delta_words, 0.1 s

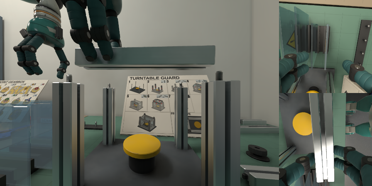R -52 -59 142, 3 100 -2, -9 -1 -100, 24, tips 0 -22 145, 12 18 147, -12 18 146. L -279 -64 286, 0 100 0, 9 0 100, 56, tips 0 37 145, 12 -35 146, -12 -36 147. Base. Head 6 0. Camera 171, 0 0 100, 100 0 0

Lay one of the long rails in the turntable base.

R left 1 down 10 tipaway 0 close 15t500526488i500479491m500480492 L right 0 tipaway 0 open 1t500500500i500500500m500501500 B500500500
